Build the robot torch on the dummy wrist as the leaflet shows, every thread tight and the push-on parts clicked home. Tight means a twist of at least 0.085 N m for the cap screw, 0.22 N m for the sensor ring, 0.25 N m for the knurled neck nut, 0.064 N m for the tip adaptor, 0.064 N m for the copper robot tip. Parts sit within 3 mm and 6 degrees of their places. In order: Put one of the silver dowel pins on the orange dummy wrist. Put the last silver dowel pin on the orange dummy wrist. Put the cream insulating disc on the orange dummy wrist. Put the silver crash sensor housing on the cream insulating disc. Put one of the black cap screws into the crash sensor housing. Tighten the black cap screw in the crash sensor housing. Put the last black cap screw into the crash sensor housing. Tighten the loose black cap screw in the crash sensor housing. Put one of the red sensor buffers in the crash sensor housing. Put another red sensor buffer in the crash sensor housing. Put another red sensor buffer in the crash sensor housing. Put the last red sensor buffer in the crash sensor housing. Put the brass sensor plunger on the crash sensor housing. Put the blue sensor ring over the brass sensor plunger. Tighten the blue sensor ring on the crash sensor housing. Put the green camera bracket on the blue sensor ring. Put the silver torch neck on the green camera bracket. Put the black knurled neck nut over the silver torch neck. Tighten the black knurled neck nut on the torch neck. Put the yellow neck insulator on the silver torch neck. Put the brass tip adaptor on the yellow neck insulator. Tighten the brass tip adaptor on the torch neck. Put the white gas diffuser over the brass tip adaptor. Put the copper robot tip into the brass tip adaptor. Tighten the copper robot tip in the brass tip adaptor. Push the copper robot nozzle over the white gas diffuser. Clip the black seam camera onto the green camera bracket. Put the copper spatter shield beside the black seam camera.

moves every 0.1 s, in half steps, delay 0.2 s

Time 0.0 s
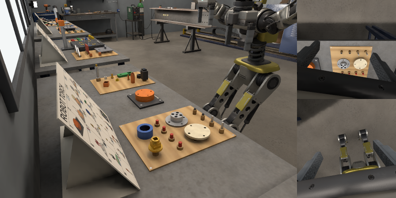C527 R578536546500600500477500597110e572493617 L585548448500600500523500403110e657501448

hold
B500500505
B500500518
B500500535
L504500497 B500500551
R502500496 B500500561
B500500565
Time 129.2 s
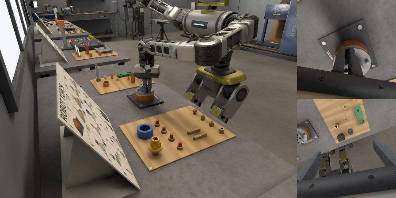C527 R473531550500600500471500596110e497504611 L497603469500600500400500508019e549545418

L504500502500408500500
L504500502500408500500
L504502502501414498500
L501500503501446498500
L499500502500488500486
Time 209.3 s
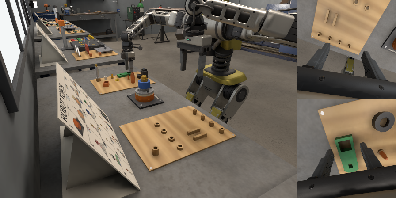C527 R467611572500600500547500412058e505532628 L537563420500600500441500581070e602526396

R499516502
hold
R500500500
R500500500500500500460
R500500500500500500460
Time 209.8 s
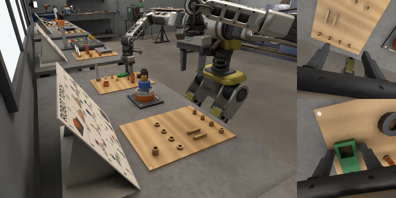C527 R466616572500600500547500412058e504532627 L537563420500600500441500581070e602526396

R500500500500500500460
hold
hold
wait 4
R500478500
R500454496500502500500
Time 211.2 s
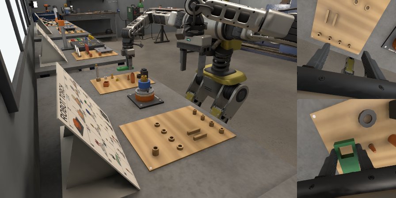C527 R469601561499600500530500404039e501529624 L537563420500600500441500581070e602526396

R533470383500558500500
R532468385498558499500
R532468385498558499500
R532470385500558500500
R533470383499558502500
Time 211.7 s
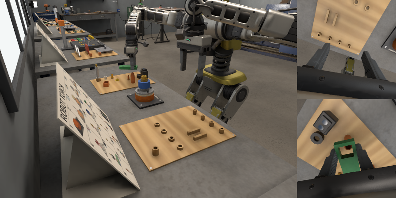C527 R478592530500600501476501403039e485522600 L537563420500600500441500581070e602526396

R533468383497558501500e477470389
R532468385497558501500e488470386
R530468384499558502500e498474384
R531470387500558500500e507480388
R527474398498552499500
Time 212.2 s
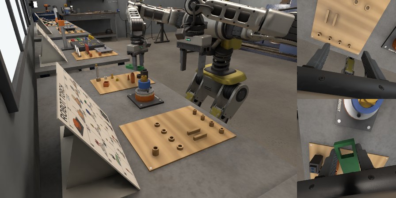C527 R488584498500600501429500429039e479515568 L537563420500600500441500581070e603525396

R523482417499544502500
R515504449499526502500
R505522478500510500500
R500520496
hold
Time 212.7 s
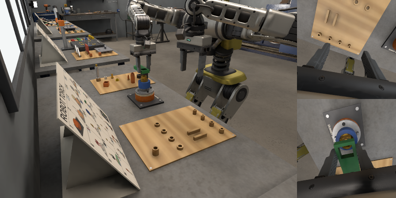C527 R493582479500600501410500456039e483514549 L537563420500600500441500581070e603525396

R499500502
hold
hold
hold
R500502500
R500506500
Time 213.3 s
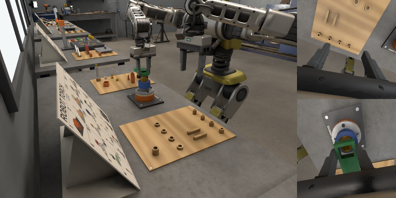C527 R493583479500600501410500456039e482514549 L537563420500600500441500581070e603525396

R500510500
R500510500
R499510502
R499510502
R500516500
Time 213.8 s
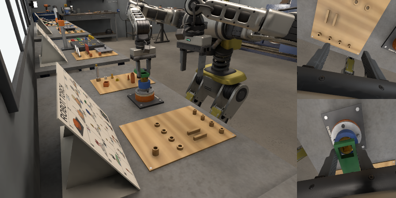C527 R493585479500600500410500456039e482515549 L537563420500600500441500581070e603525396

R500500500500500500500
hold
hold
hold
hold
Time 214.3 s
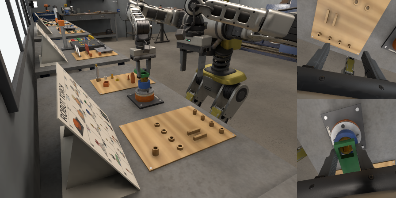C527 R493585479500600500410500456039e482515549 L537563420500600500441500581070e603525396

hold
hold
R500498500
R500496500
R502496496
R505498496500502500500
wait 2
R500504500
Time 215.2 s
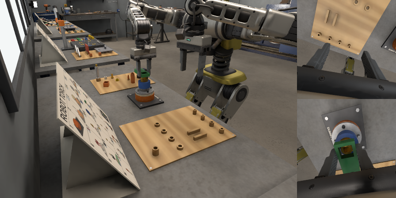C527 R493585479500600500410500457039e482515548 L537563420500600500441500581070e603525396

R500510500
R500512500
R500516500
R500500500
hold
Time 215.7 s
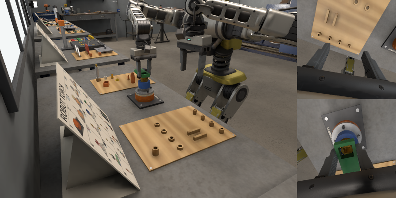C527 R493585479500600500410500457039e482515548 L537563420500600500441500581070e603525396

hold
hold
hold
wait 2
R498502499
hold
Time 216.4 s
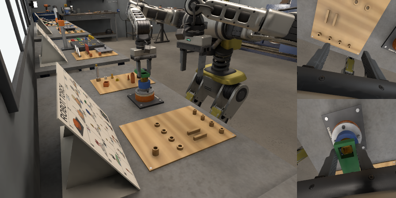C527 R493585479500600500410500457039e482515548 L537563420500600500441500581070e603525396

hold
R501502498
hold
R503502499
R504502502
R501502503
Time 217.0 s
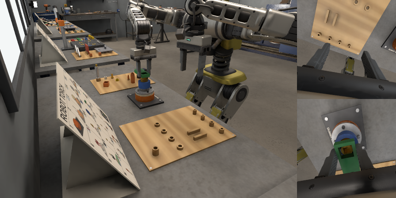C527 R493585479500600500410500457039e483515548 L537563420500600500441500581070e603525396

R498502504
hold
R497502501
R496502498
R499502497
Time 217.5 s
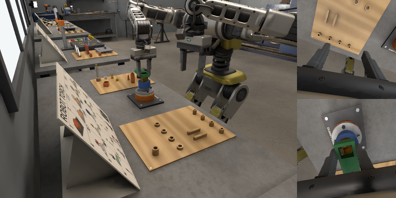C527 R493585479500600500410500457039e482515549 L537563420500600500441500581070e603525396

R501504498
R502508501
R502512501
R502516501
R500500500
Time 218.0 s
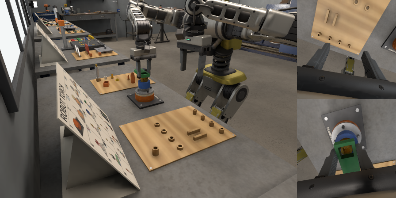C527 R493585479500600500410500457039e482515548 L537563420500600500441500581070e603525396

hold
hold
hold
hold
hold
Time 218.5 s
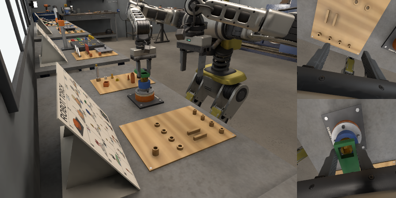C527 R493585479500600500410500457039e482515548 L537563420500600500441500581070e603525396

hold
R501496498
R501494498
hold
R501498498
R501504498
R503510499
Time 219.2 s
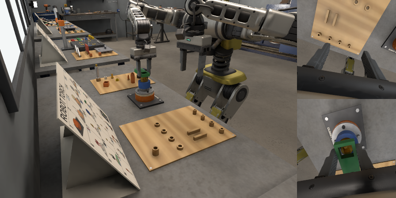C527 R493585479500600500410500457039e483515548 L537563420500600500441500581070e603525396

R502512501
R502514501
R500500500
hold
hold
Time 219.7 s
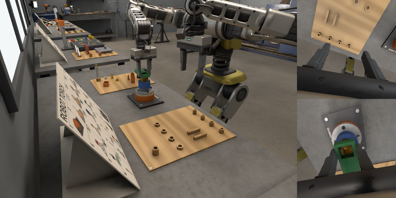C527 R494585478500600500410500457039e483515548 L537563420500600500441500581070e603525396

hold
hold
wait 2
R499502502
R496502503
R499502502
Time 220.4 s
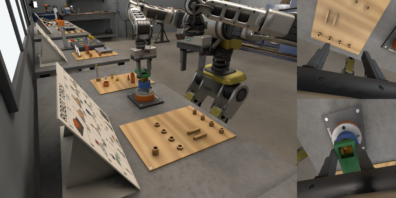C527 R493585478500600500410500457039e482515548 L537563420500600500441500581070e603525396

hold
R503502499
R504502502
hold
R501502503
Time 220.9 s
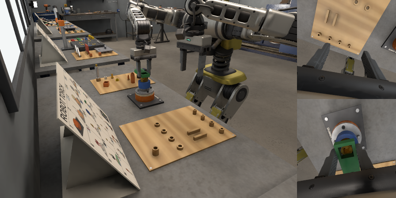C527 R494585479500600500410500457039e482515548 L537563420500600500441500581070e603525396

R498502504
hold
R497502501
R498502499
hold
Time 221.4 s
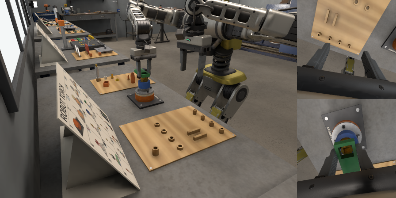C527 R493585479500600500410500457039e482515549 L537563420500600500441500581070e603525396

R501502498
R503506499
R500512500
R500516500
R500500500500500500500
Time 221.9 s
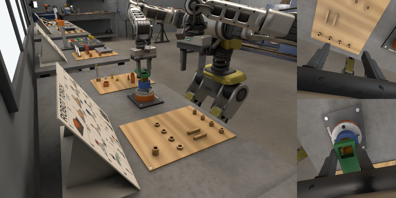C527 R493585479500600500410500457039e482515548 L537563420500600500441500581070e603525396

hold
hold
hold
hold
hold
hold
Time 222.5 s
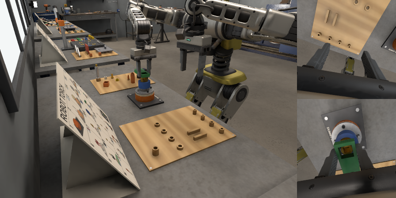C527 R493585479500600500410500457039e482515548 L537563420500600500441500581070e603525396

R501498498
R500494500
R499494502
R498496504
R498498504
R499500502
R500504500
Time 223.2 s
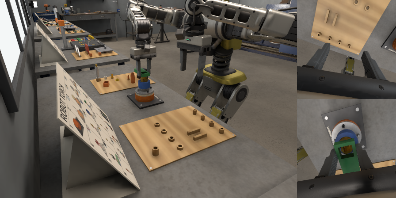C527 R493585479500600500410500457039e482515549 L537563420500600500441500581070e603525396

R500508500
R500510500
R500512500
R500518500
R500500500
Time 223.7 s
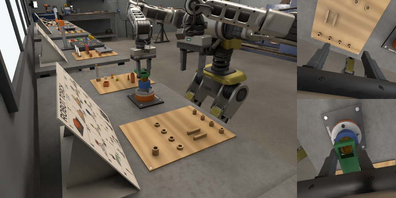C527 R493585479499600500410500457039e482515549 L537563420500600500441500581070e603525396

hold
hold
hold
hold
hold
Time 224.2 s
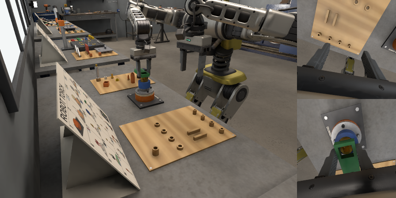C527 R493585479500600500410500457039e482515549 L537563420500600500441500581070e603525396

hold
R500498500
hold
R499496502
R499498502
R499504502
R500510500
R502510501
R502510501
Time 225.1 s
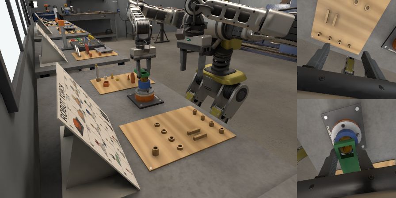C527 R493586480500600500410500457039e482516549 L537563420500600500441500581070e603525396

R500512500
R500512500
R500510500
R500514500
R500510500
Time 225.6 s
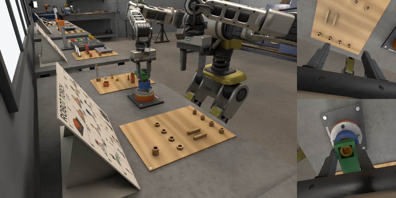C527 R493589480500600500410500457039e482517549 L537563420500600500441500581070e603525396

R500510500
R500510500
hold
hold
R500502500500500500515
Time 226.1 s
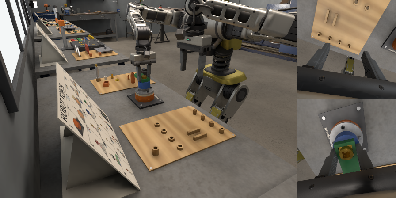C527 R493591480500600500410500457039e482518548 L537563420500600500441500581070e603525396

hold
hold
hold
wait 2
R500480500
R500456500
